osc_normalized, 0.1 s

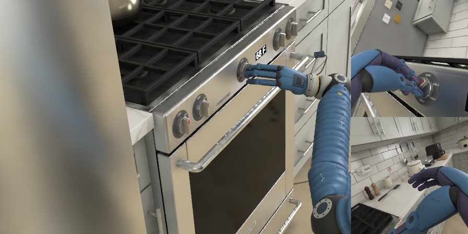R 589 -344 1215, 93 7 -37, 17 -96 23, 116, tips 15 -27 139, 23 111 142, 6 111 142, -11 111 137. L 845 -118 858, 99 9 -11, 0 -80 -60, 7, tips 14 -31 144, 22 -53 142, 6 -53 142, -10 -48 138. Camera 168 1143 1584, 52 -68 -51, -83 -56 -10

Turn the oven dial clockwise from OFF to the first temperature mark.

[0.000, 0.000, 0.000, 0.000, 0.000, 0.000, -1.00, 0.000, 0.000, 0.000, 0.000, 0.000, 0.000, 0.000, 0.000, 0.000, 0.000, 0.000, 0.000, -0.003, 0.003, 0.001, 0.105, 0.004, -0.005, 1.00, 0.000, 0.000, 0.000, 0.000, 0.000, 0.000, 0.000, 0.000, 0.000, 0.000, 0.000, 0.000]
